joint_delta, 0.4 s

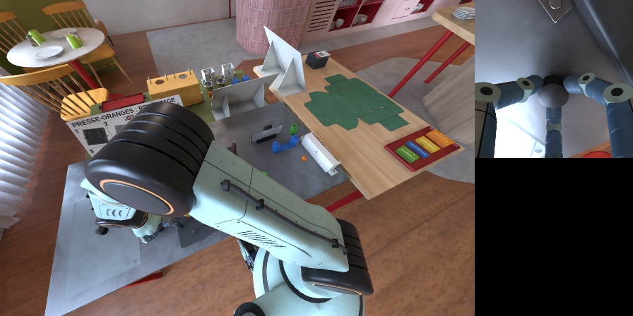R joints -56 40 101 -14 34 -135, 253 429 817, 0 0 -100, -93 -37 0, 27, tips 0 -21 145, 17 10 145, -20 11 145. Torso joints 255. Base. Camera 38 183 1489, 49 -21 -85, -38 -92 0

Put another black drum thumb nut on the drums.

R498487502504511497485t500515493i482489490m519489490 B500500500
